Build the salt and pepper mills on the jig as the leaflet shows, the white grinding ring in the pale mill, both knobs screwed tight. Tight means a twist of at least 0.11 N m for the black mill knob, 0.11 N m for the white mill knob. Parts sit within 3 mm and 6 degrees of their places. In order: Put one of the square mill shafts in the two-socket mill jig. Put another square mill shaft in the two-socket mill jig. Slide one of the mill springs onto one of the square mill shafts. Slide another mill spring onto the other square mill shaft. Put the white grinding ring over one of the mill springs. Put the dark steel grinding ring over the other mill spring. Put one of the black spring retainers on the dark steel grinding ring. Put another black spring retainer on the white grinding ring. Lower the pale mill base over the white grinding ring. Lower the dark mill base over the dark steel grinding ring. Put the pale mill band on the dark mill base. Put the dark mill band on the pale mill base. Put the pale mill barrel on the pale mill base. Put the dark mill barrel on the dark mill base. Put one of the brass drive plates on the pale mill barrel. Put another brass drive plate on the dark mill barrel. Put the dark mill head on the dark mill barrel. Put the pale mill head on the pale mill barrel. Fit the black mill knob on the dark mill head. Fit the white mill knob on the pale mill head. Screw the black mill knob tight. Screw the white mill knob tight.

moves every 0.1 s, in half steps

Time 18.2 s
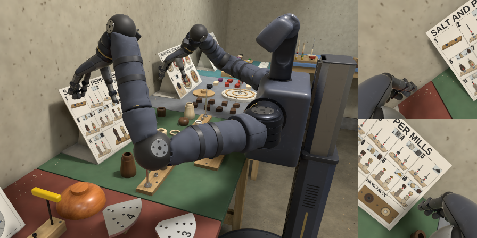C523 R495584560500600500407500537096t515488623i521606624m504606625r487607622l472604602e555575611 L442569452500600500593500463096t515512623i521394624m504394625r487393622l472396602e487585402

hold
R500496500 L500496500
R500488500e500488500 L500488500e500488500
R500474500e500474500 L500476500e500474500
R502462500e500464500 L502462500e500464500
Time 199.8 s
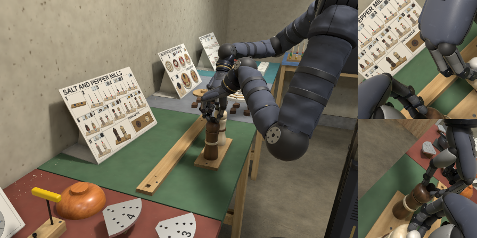C523 R543601519500600501457501410013t514533624i524561625m506560625r490540564l478539558e612553589 L532601490500600499579500439015t515470625i524442626m507438625r490460566l479461559e564577401

R500500498500602500500i499493498r500500497e570560473 L500498498500604500500t501488497i499502499m500505499r500500498l500500498
R500500498500606500500m500494497r500500497l501501498 L500498498502606498500t501484495i499504497m499507497r500500497
R500500500500608502500r500500497l500500498 L500498500502608498500i499506498m499507497r500500497l501500497
R498500500502608502500i499492498r500500497l500500498 L498498500502608498500t499487496i499507498m500508497r500500497
R498500500502606502500 L496498499502606498500i499507498r500500497l501499498
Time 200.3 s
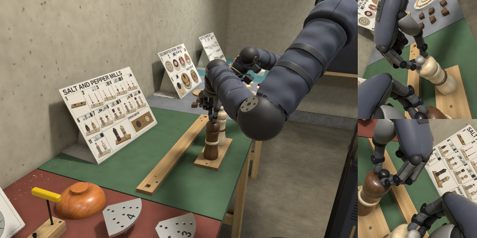C523 R543601518500600500401500486011t514534624i524561626m506560625r490540560l479540554e625569577 L532601490499600499492499400011t516466624i524441625m506440625r490460562l479461556e543557388

R500500500502608500500r500501497l500501498 L496498499500604498500r500500497l501499498e447470537
R500500500502608500500 L498498500500606498500r500500497l500500498
R500498500502582500500 L502498502502582498500l500500498
R500498500502538500500t504514496r500501498l500501498 L500498502502540498500r500499497l500500498
Rt504512496i498493497m500495498 Lt498489496i499505498m499506497l500499498
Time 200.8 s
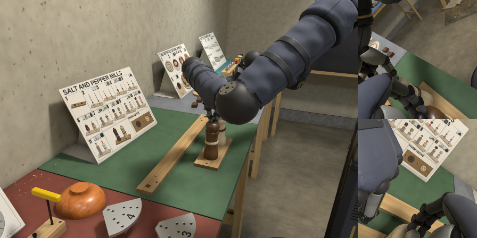C523 R543601518499600500414500550011t514534624i525561626m506559625r490542557l478541551e624581554 L532601490500600500433500426011t516467624i524441625m507440625r490459558l479460553e533553398

Rt504510497i498494498m500496499 Lt498491498i499504499m499506498
Rt503510497r499501499 Lr500499499l500499499
R500500498 Ll500499499
L500498500r499499499
R501500496
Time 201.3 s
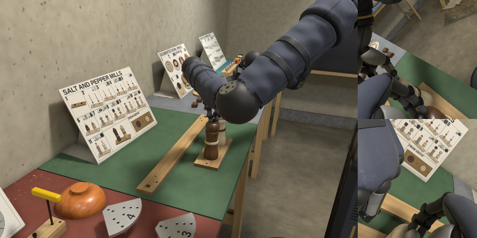C523 R543601518500600500414499550012t516534624i524561626m506559625r490543556l478542551e624581554 L532601490500600500433500426012t515467625i524441625m506440626r490458556l478458551e533553398

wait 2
R500500500t501509497 Lt499491497r500499500
Rt501504499i499497499m500498499 L500500500500498500500t499496499i500502499m500503499
R500500500500496500500t501500500i500501500m500501500 L500500500500496500500t500501500i500499500m500499500r500501500
R500502500500494500500t500499500i500502500m500502500 L500500500500494500500t500502500i500498500m500498500r500501500
R500502500500488500500t500498500i500503500m500503500 L500500500500488500500t500503500i500497500m500497500
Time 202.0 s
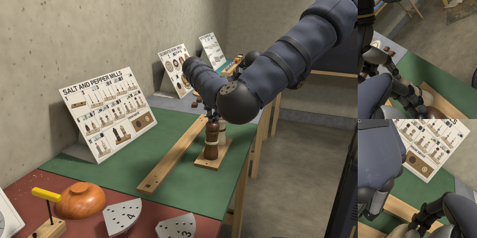C523 R543601518500600500413499549014t516532624i524563626m506560625r490543556l478542551e624581554 L532601490500600500434500425014t515469625i524441625m506439626r490458556l478458551e533553398

R500500500500458498500t500496500i500504500m500504500 L500502498498456500500t500503500i500496500m500496500
R500500500500424498500t500494500i500505500m500507500r500499502l500499502 L500502498498422500500t500505500i500493500m500494500r500501502l500501502
R502500502498406500500i500503500r500499504l500499503 L502500500500404500500r500501503l500501503
R502500502498400500500r501497505l501497504e502438605 L504500501502398500500r500501507l501503504
R502498502498396500500r500499506l501499505 L502498502502396502500l501501505e561546482
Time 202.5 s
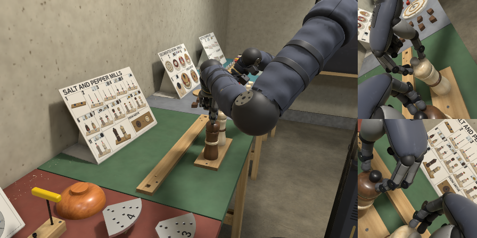C523 R543601518501600501400501493027t515526624i524568626m506568625r490541559l478541553e626571574 L532601490500600499488499401027t515474625i524433625m506432626r490459559l478459553e541555388

R500498502498394500500 L500500502500394502500r500500504
R500498502498394500500r500501503l500500503 L500500502500392500500r500500502l500500503
R500498502496394499500r500500502 L498500500500390502500r500500502
R500498502496394499500r500500502l500500502e440458514 L498500500500390502500r500500502
R498498500496398499500 L500500500500396502500l501500501
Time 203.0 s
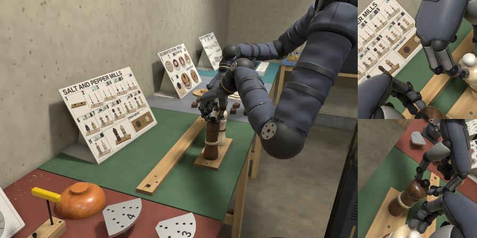C523 R543601518500600501460501408027t515526624i524568626m506568625r490540565l478539559e614555588 L532601490501600501583500444028t515475625i524432625m506432626r490460565l478461559e561574398

R498498498498432500500 L502500500498432502500
R498498500498474500500 L502500500498474502500
L502500498498494500500
R502500498500500500500 L502500498
hold
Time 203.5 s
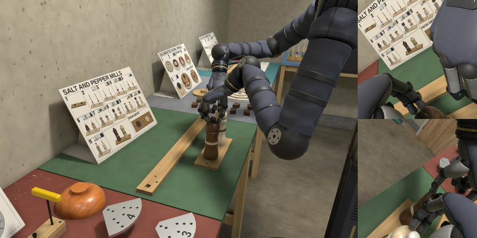C523 R543601518500600500489500401027t515526624i524568626m506568625r490541566l478539560e608553586 L532601490500600501596500472028t515475625i524432625m506432626r490460566l479461559e567580407

R500500500t500503500i500495500m500497500 Lt500495500i500504500m500504500
Rt500505500i500494500m500496500 Lt500494500i500505500m500506500
Ri500494500m500496500 Lt500494500i500505500m500506500
Rt500505500i500493500m500496500 Lt500494500i500505500m500506500
Rt500504500i500494500m500496500 Lt500495500i500505500m500506500
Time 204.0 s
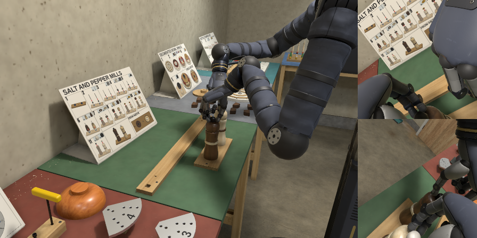C523 R543601518500600500489500401018t516530624i524562626m506564625r490541566l478539560e608553586 L532601490500600500596500472016t515469625i524438626m506438626r490460566l479461559e567580408

Rt499500500i500493499m500496500 Lt500499499i500506499m500501499
Ri499499499m500495500 Lt500493498i499502499m500503498
Rm500495500 Lt501487496i499503498m500505497r500500498l500500498
R500500500500504500500m500498500 L500500500500506500500t502482494i499506498m500507497r500500497
R500500500500538500500t501508498i500495499 L500500500500542500500i499507498r500500497l501500497
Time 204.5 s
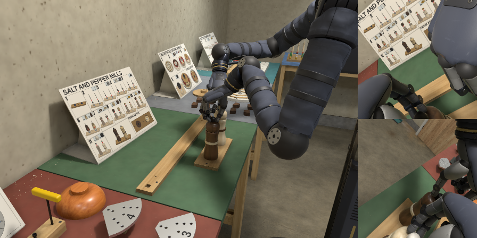C523 R543601518500600500488500401015t515529625i523558625m506558626r490541566l478539560e608553586 L532601490500600500596500471012t515467624i524439625m506440625r490460564l479461558e567579407

R502502500500576500500t501513497i499493499m500497498r500500497l501500497 L500500500500582500500t501485495r500500497
R502502500500596500500t502512497 L500500498500602500500i498508497m500507497r500500497l501500498e425432413
R500500500500602500500t503512497i499494498m499496498r500500497 L500500498500604500500i498509497r500500497l500500498
R500502500500604500500t503513496i499493497m499495497r500500497l501500498e551554465 L498500498500606498500
R498502500502606502500t504514496i498492497m500494497l501500498 L498500500500608498500r500499497l500500498
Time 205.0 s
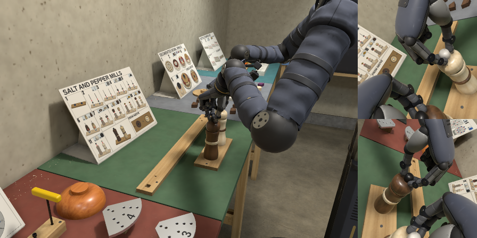C523 R543601518501600500424501435011t514531624i524557626m506558625r490540563l479539557e622561585 L532601490499600499547499412012t516466624i524439625m506441625r490460560l479461555e549563389

R500500500502608502500t504515496r500500497l500500498 L498500500502606498500
R500500500502606500500i498492497r500500497l500500498 L498500500502604498500
R498500500502606500500l500500498 L498500500500604498500t499486495r500499498l500499499e450472540
R498500500502606500500i498491497r500501497l500501498 L498500500500606498500
R500500500502578500500 L500498500503578496500
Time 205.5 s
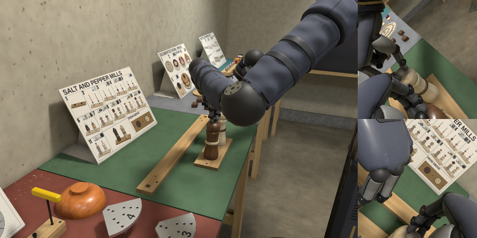C523 R543601518500600499407500537011t514532624i524557626m507558625r490540558l479540553e624578560 L532601490499600499445499417012t516467624i523439625m506441625r490459557l479460552e533551395

R502500500502536500500 L500498500500534498500m500505498r499499499l500499499
Rr499501499l500501499 L502498500500508500500t499486496i499508498
Lt499490497i499506498m500503499r500499499l500499499
Lr500499499
Rr500502499
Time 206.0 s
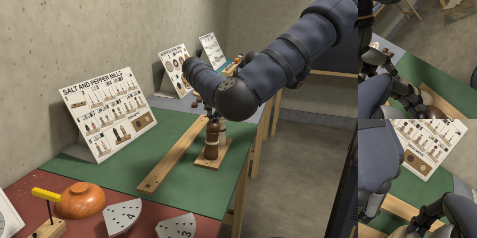C523 R543601518499600500414499551011t514532624i524557626m507558625r490542556l478541551e623580555 L532601490500600500433500426012t516467624i524439625m507441625r490457556l478458551e532551398

Rt503509498i498494498m499496499r500501500 L500500500t499493498i500504499m500503499
R500500498500496500500t501502500i500499500m500499500r500499500 L500500500500498500500t500498500i500501500m500501500
R500502500500494500500t500499500i500501500m500501500 L502502500500496500500t500501500i500499500m500499500
R500502500500494500500t500498500i500502500m501503500 L502502500500494500500t500502500i500498500m500497500
R500502500500484498500t500497500i500504500m500504500 L500502500498482500500t500503500i500496500m500496500
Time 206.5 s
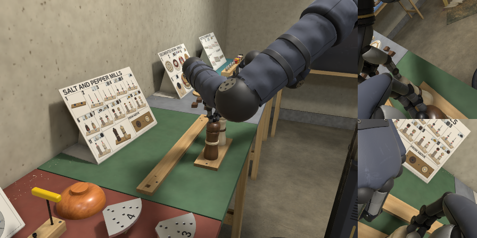C523 R543601518499600500412499548015t514530625i524559626m507560625r490541556l478541551e623580555 L532601490500600500435500424016t515469625i524438626m507439625r490457556l478458551e532551398

R500502500500450498500t500495500i500507500m500506500r500500501l500500501e508478560 L500502500498448500500t500505500i500495500m500494500r500501501l500501501
R500502500500420500500i500511499m500508500r500500502l500499504 L500502500500418500500t500505500i500496500m500493500r500501502l500501504
R502500500498404500500t501498500i499510499r500499506l500499503 L502500500502404500500r500502506l500501503e553530453
R502498500498398500500i500504499m500503500r500499504l501498505 L502500500500398500500m500496501r500501504l501501505e569552469
R502498502498396500500i500499500l501499504 L500500500500394500500m500499500l501501504
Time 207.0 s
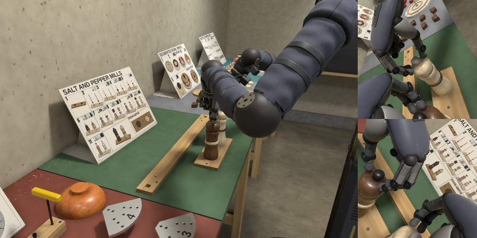C523 R543601518500600501402501479029t515525625i524570625m507569625r490540561l478540555e624569576 L532601490501600499501499400028t515474625i524432626m507431625r490459561l478460555e543557388

R500498502498396500500m500499500r500500502l501499504 L498498502500392502500m500501500r500502503l500500503
R498498502498396500500r500500502 L498498502500394502500r500502503l500500502
R498498502496396499500r500500502 L498500502500394502500r500501503
R498498502496396499500r500500502 L500500500500394502500l501500501
R498498500498402500500r500500502 L500498500500398502500r500499501
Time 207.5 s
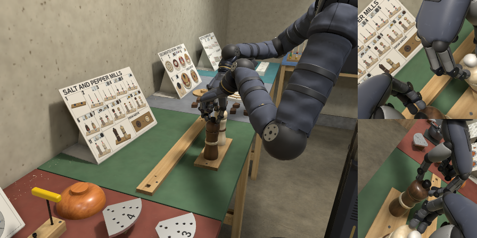C523 R543601518500600501462501408028t515525625i524568625m507568625r490540564l479539559e612553589 L532601490501600501584500446027t515475625i524432626m507432625r490461564l478460559e563576399

R500498498498438500500r500500502 L502500498498436502500r500499501l501501501
R500498498498476500500 L502502498496476501500r500499501
hold
Lr500500501
Rt500506499i500497500m500496500 Lt500495500i500505500m500504500
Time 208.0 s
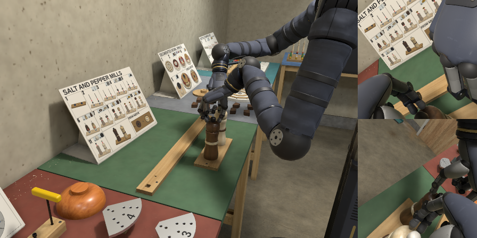C523 R543601518500600500489500401028t515525625i524568625m507568625r490540566l479539559e607551588 L532601490500600500596500472027t515475625i524432626m507432625r490460566l479461560e568580408

Ri500490500 Lt500494500i500506500m500505500
Rt500506499i500496500m500496500 Lt500494500i500506500m500505500
Rt500504500i500495500m500496500 Lt500495500i500505500m500505500
Ri500497500m500496500 Lt500496499i499503499m500502499
Rt500499500i500499500m499500500 Lt501484495i498508497m499507497r500499498l500499498
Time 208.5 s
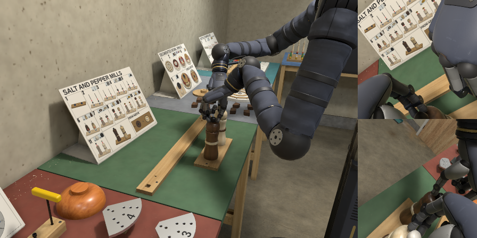C523 R543601518500600500489500401016t515531624i524561625m507562625r490540566l479539559e607551588 L532601490500600500596500472015t515469625i524439626m507438626r490460566l479461560e568580408

Rt501515495i498494497m499494497r500500499l500500499 L500500500t502475490i498512495m499510495r500500497l500500497
Rt503529488i497487495m499488494r500500497l501500497 Lt502482494i499510497m499507497r500500497l501500497
R500500500500506500500t503525490i498488496 L500500500500506500500i498511496m500507497r500500497l501500497
R500500500500534500500i498487496r500500497l501501497 L500500500500538500500r500500497
R500500500500564500500r500500497l501500497 L500500500500572500500t501485495i498510497m500505498r500500497l500500498
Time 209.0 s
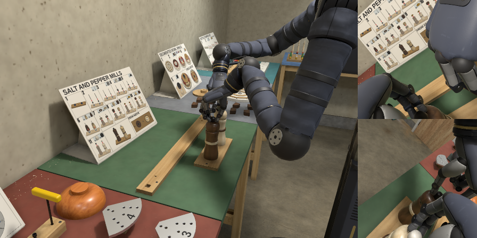C523 R543601518500600500479500402011t515534623i524559625m506561624r490540563l479539556e609552588 L532601490499600499592500461011t516466624i524440625m506441624r490460561l479461555e567579405

R500500500500582500500m500488495l500500498 L500500498500588498500r500500497l500500498
R500500498500588500500t505525489i498488495m499487494r500500497l500500498e553532493 L500500498500590498500t501483494i498511497m500506498l500500498
R500502500500590500500t505524490l500500498 L500500500500590498500t501482493i498512496r500499497l500499498
R500502500500590500500r500501497l500501498 L500500500500590498500t501481493m500507497
R500500500502590500500t506523491i497489496m500489495 L500500498502590498500t500483494i498511497m500506498l500499499
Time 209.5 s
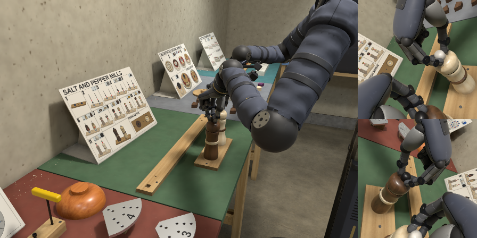C523 R543601518500600499415500447009t512535623i524558625m505560624r490540558l479540553e622561586 L532601490499600499534499406010t516466624i524440626m506441624r491459557l479460552e549563389

R500500500502590500500t507522491i497490496l500501499 L498500498502590498500t500484495i498510497m500505498r499499499l500499499
R500500500502592500500t507521492m501490496r500501499l500501499 L498502498500592498500t500485495
R500500500502592500500t506520492i498490496 L498502500500592498500t499487496i499509497m500504499r499499499l500499499
R500500500502590500500m500491496r499501499l500501499 L500502500500590498500t499488496i499508497m500503499r500498499
R500500500502584498500r499501499 L500500500500584500500t498489496i499507497m500502499
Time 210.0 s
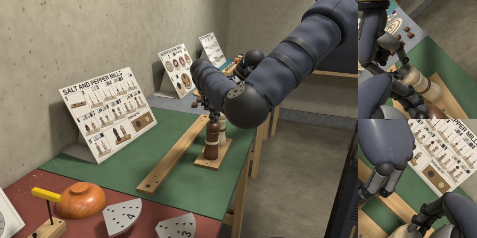C523 R543601518499600499404499529010t513535623i524559625m506560624r490542557l478541551e624576565 L532601490500600500452500412011t516466624i524440626m506442625r490458556l478458551e535552394

R500500498502554498500 L500500500500554500500t498491497m500501499
Rt506519493r500501499
Lt498488496i498509497m500503499
Lt498484495i498510497m500504498
Rr500501500 Li498511496m500505498
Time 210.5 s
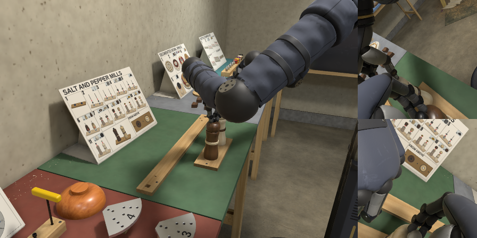C523 R543601518499600500414499550010t513535623i524559625m505560624r490543556l478542551e622579556 L532601490500600500433500426011t516466624i524440625m506441624r490457556l478458551e532552398

hold
Rt504514496i499493498m500494498 Lt498489497i498508498m500503499
Rt501504499i500498499m500498499r500499500 Lt499497499i499502500m500501500
Rt500499500i500501500m500501500 Lt500501500i500499500m500499500
Rt500498500i499502500m500502500 Lt500502500i500498500m500497500
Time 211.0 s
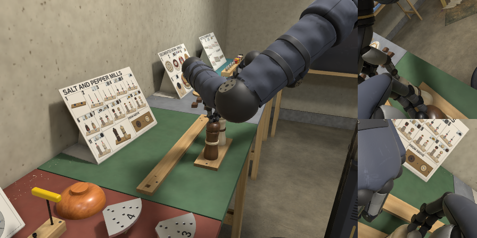C523 R543601518500600500413500550012t513533624i524560625m505561624r490542556l478542551e622579556 L532601490500600500433500426013t517468625i524439626m506441625r490457556l478458551e532552398

Rt500497500i499503500m500503500 Lt500503500i500496500m500496500
Rt501496500i500505500m500505500 Lt500504500i500495500m500495500
Rt501495500i500506500m501506500r500499502l500499501 Lt499505499i500495499m500493500r500501502l500501501
Rt502496500m501504500r500498506l501498505 Lt499504500m500495501r500502506l501502505
Rm501502501r500499505l500499504 Li500498500r500501504l500502504
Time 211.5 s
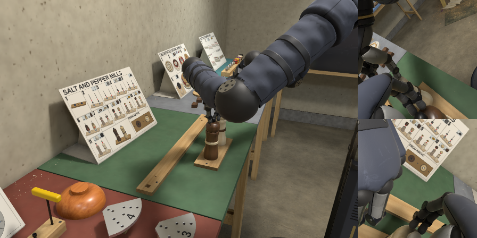C523 R543601518500600500414500550024t514528624i524566625m506567624r490541557l478541552e622579556 L532601490500600500433500426024t516473624i524433625m506434625r490458557l478459552e532552398

Rl501498504 Lt499501500r500503504l501502504
R500500500500490500500r500500502l501498503 L500500500500490500500r500501505l501501503
R500500500500450500500r500500502l501499503e510478560 L500500500500450500500
R500500500500410500500t500499501r500500502 L500502498500410500500r500499503l500500502e540512445
R502500502500394500500r500500502 L504500501500394500500e563536450
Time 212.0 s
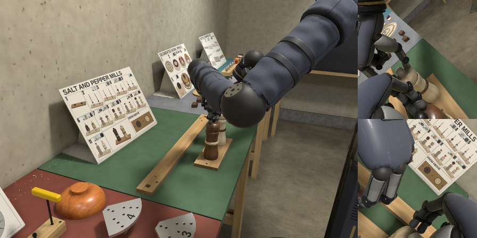C523 R543601518500600501402500517027t515526624i524567625m506568625r490541563l479538558e624575568 L532601490500600499462499407027t515474624i524432626m506432625r490460565l479461558e536553392

R504500503498392500500r500500502l500500501 L504498501500392500500m501500500r500500501l500500501e573552469
R502500502498392500500r500500502 L500498500500392500500l500500501
R500498502498390500500l500501501 L498500502502390502500
R498498502498392500500 L498500502502392502500
R498498502498396500500 L498500500500394502500
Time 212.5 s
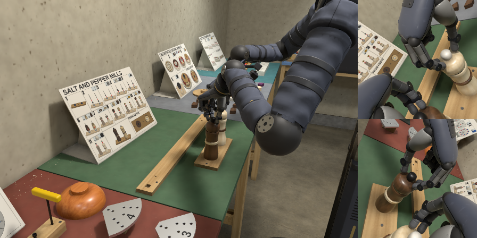C523 R543601518500600501426501433028t515525625i524567625m506568625r490541566l479539559e617555589 L532601490501600500550500413027t515474624i524432626m507432625r490460566l478461559e556569392

R500498502498400498500 L500500500498396502500
R500498500498400498500 L500498500498398502500
R500498500496424499500 L502498500500424502500
R498498500496464499500 L502500500498464502500
hold
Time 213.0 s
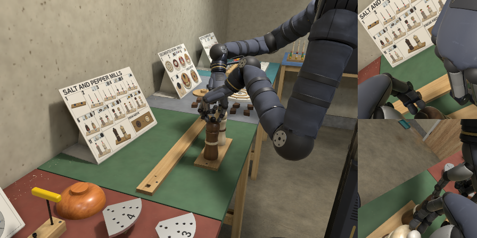C523 R543601518500600500497500400028t515525625i524567625m506568625r490541566l479539559e604549588 L532601490500600501597500477027t515474624i524432626m507432625r490460566l478461559e572582410

hold
hold
hold
hold
R502502502
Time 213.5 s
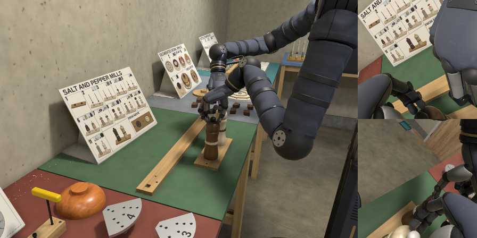C523 R543601518500600499498499400028t515525625i524567625m506568625r490541566l479539559e604549588 L532601490500600500598500478027t515474624i524432626m507432625r490460566l478461559e571582410

hold
hold
Rt500502500m500499500 Li500501500m500501500
Rt500506500i500492501m500495500 Lt500496500i500506500m500505500
Rt500506500i500491501m500495500
Rt500506500i500495500m500495500 Lt500496500i499506500m500506500
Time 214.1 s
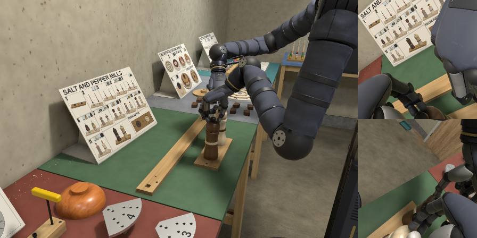C523 R543601518500600499498499400019t515530625i524562626m506565625r490541566l479539559e604549588 L532601490500600499597500478020t515472624i524437626m507436625r490460566l478461559e571582410

Rt500501500i500497499m500495500 Lt500496500i499505500m500505500
Rt501509498i499493498m500497499
Rt501509497m500497498r500500498l500500499 Lt499500500i500501500m500501500
Rt501511497i499493498m500496498r500500497l500500498 Lt501485495i499508497m499507496r500500499l501499499
R500500502502500500500t501511497i499491498l500500497 Lt503473489i498514494m499513493r500500497l501499497
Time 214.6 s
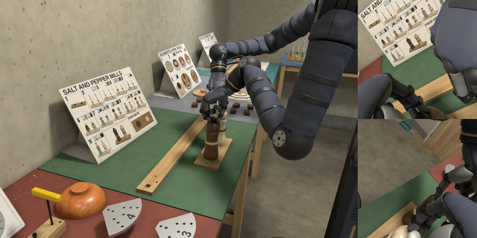C523 R543601518500600499498499400013t515532624i524560626m506560624r490541564l478539558e604549588 L532601490500600499597500478013t515469624i524440626m507441625r490460566l479461559e571582410

R500500500502524500500t501512497i498490497m500497499r500500497 L500500500500524500500t504471488i498515494m499513493
R500502500502560500500t501513496i498490497m500497499r500500497l501501498 L500500500500562500500t503477491i498513495m499511495r500500497l501500497
R502502500500584500500t503515496i498489497m500496499l501501498 L500500500500586498500t502481493i497512496m499508497r500500497
R500502500500592500500t505516495i498490497m499495498r500501497l501501498 L500500498500592498500t501480493m499508497r500500497l500500498
R500502500500594500500t507516495m499494497l500500498 L500500500502594498500t499479492i497513495r500500497l500500498e425432429
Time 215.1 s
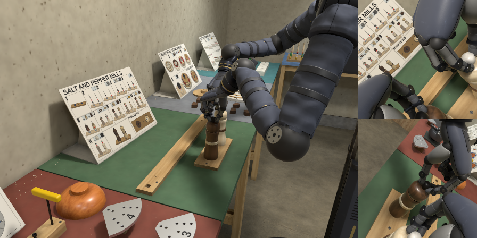C523 R543601518501600500447500415012t511532624i525557626m506560625r490541560l479540555e614551591 L532601490499600499571500430009t520466623i523440626m505444624r490460561l479461555e561574396

R500502502500594502500t507514496i498493497m500495498r500501497l500500498 L500500500502594498500t496480492m500506497r500500497l500500498
R498502502502594502500t507511497i498494498m500496499l500500498 L500500500500594498500t494483494i498512496m501504498l500499498
R498502502502596500500t506509497r499501498l500501498 L500500500500594498500t493485494i499511496m501503498r499499498
R500502502500596500500t506509498i499496499 L500500500500594498500t492486495m501502499l500499499
R500502502502594500500r500501499 L500502500500594498500t491487495i499510496m500501499r500499499l500499499
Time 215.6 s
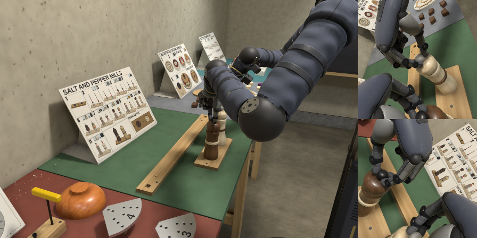C523 R543601518500600499401500486011t513533624i524555625m506561625r490542557l478541552e622566580 L532601490499600499492499400009t521466623i524440626m506445624r490459558l479459552e542557389

R500502502502594500500t506510498m500494498r500501499 L500502500500594498500t490488496i498510497r500499499
R500502500502594500500 L500500500500592498500m500501500l500499499
R500502500502572500500t506508498m500496498 L500500500500570500500t491486495i498512496m500502499r500499499
R502502500502534500500t501506498i499499499 L502500500500534500500i498514495r500499499
Rt499504499i500501500m500497499r500500501l500500501 Lt500487496i498513496m500501500r500499499
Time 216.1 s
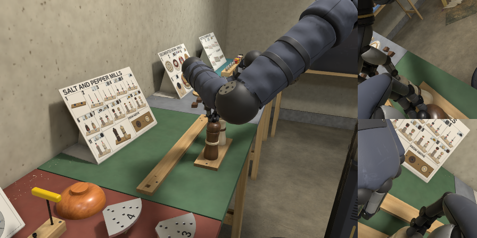C523 R543601518499600499413500549009t517534624i524553625m506562625r490543556l478541551e620577561 L532601490500600500434500425008t512465623i524439626m506446623r490458556l478458551e533553398

R502502500500502498500r500499502 Lt503490497i497513496m500503499
Rt500508498i499500500m499493497 Lt506495499i498509497m500502499
Rm499494498r499500500 Lt506498500i498507498m500500501
Ri500499500r500501499l501500499 Lt507502501i499505499m500496502r500500501l500500501
Lt507500501r500500502l501501502
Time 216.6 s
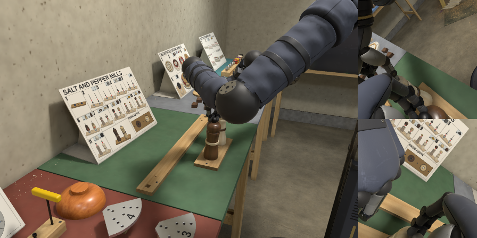C523 R543601518500600500414500551009t516534624i523554625m506562625r490542557l478541552e620577560 L532601490500600500433500426005t509464623i524442626m506448623r490457556l478458551e533553399

R502502502r500501499l500500499 L500502500r500501503l501501503
Rt500507498
Rt500506498i500501500 Lr500501502
Rm500495498 Lt504498500i499503499
Rt499505498r500499501l501500501 Lt501499500i500501500r500500499
Rt499507498m500493498 Lt500501500i500499500m500499500l500500499
Rt500510498i500499500m500491497l501500500 Lt500502500i500498500m500498500
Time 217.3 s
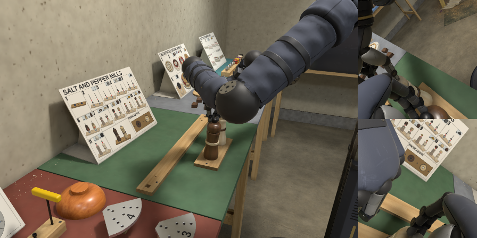C523 R543601518500600500414500551009t516533624i523554625m506561625r490542557l478541552e620577560 L532601490500600500433500426010t511467624i524441626m506444624r490459559l479459553e532553399

Rt500512497i500498500m500490496r500501499 Lt500504500i500496500m500496500
Rm500492497l500500499 Lt501505500i500495500m500495500
Rt499509497i499500500m499494497 Lt502504500i500493500m500494501r500500502l500500502
Rt499507498i500501500m499495498 Lt503501501m500495501r500502503l500500503
Rt499505499i500502501m500496499r500499500l500500501 L500496502i500498500r500502504l500500503
